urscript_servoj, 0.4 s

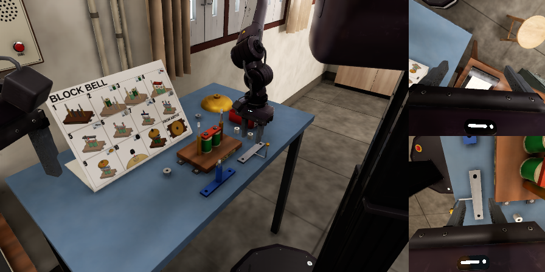R joints 70 43 -126 119 -50 -36 -88, 244 -163 899, 0 0 -100, 92 -40 0, 44. L joints -32 125 12 100 -60 24 120, 450 441 1158, 0 0 -100, 0 100 0, 110. Torso joints 920. Base. Camera 180 572 1382, 25 -79 -56, -96 -29 0
servoj([1.2131, 0.7443, -2.1923, 2.0790, -0.8747, -0.6301, -1.5361]) # right
rq_move(153) # right
servoj([-0.5561, 2.1731, 0.2032, 1.7424, -1.0502, 0.4225, 2.0895]) # left
rq_move(0) # left
set_torso([0.920])
set_base([0.000, 0.000, 0.0000])

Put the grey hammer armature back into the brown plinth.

servoj([1.1754, 0.7192, -2.2020, 2.0218, -0.8246, -0.6336, -1.5727]) # right
set_base([0.000, 0.000, 0.0002])
